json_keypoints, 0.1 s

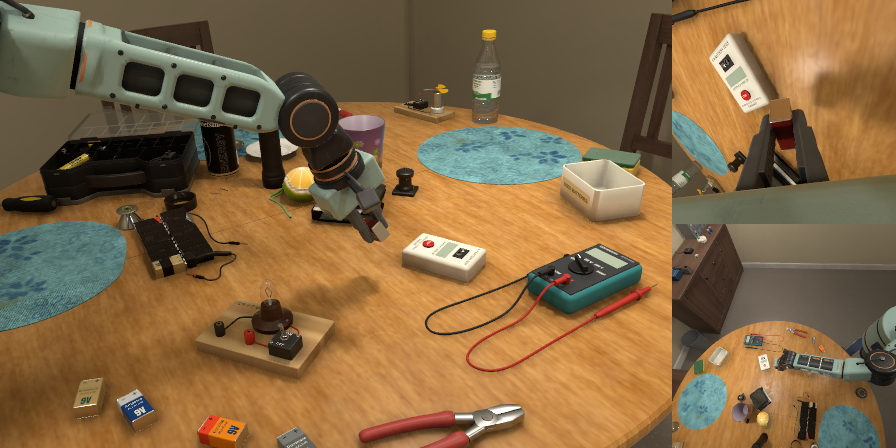R 737 -367 820, 29 -32 -90, -70 57 -43, 16. Camera -15 -540 1244, 85 26 -46, 27 -96 -6
{"arm": {"points": [702.1, -329.1, 927.6, 750.0, -377.8, 827.3, 724.8, -357.1, 811.7]}}

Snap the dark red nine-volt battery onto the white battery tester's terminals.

{"arm": {"points": [701.6, -335.4, 930.4, 751.0, -388.5, 834.3, 735.6, -380.7, 824.2]}}
